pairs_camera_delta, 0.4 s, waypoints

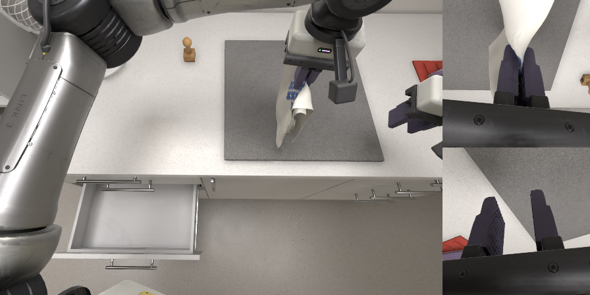R 373 -55 426, -6 26 96, -96 -27 1, 30. L 147 -127 379, 0 36 93, -98 -17 7, 3. Base. Camera 1457, 0 -36 -93

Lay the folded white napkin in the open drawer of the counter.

R: position x=+0 y=+0 z=+0 | L: position x=-1 y=+0 z=+0 grip=-3 | base forward=-10 left=-3 turn_left=+2.8
